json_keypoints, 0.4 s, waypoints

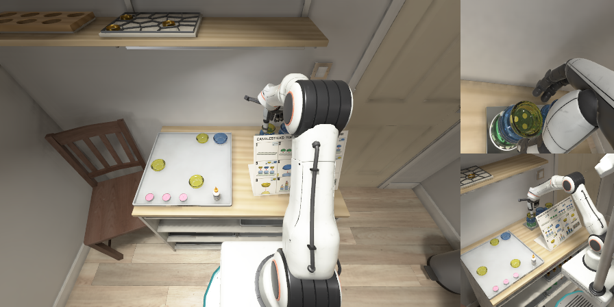R 786 -62 149, 1 -1 -100, 85 -53 2, 87, tips 21 13 177, 33 121 178, 9 121 178, -14 57 94, -30 55 84. Base. Head 0 50. Camera 19 156 828, 64 0 -77, 0 -100 0
{"arm": {"points": [784.7, -60.9, 268.6, 741.3, -33.4, 147.8, 831.6, -90.4, 149.6], "thumb": [21.0, 12.6, 176.6], "index": [33.4, 120.6, 178.4], "middle": [8.8, 120.8, 178.3], "ring": [-13.8, 56.8, 93.6], "little": [-30.2, 55.4, 84.4]}, "base": [0.0, 0.0, 0.000], "head": [-0.001, 0.881]}

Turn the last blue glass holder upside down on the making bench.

{"arm": {"points": [784.7, -60.3, 286.9, 740.9, -32.7, 166.1, 831.3, -89.8, 167.7], "thumb": [21.1, 12.6, 176.6], "index": [33.3, 120.5, 178.4], "middle": [8.8, 121.0, 178.3], "ring": [-13.8, 56.9, 93.2], "little": [-29.7, 55.1, 84.0]}, "base": [0.1, 0.0, 0.000]}
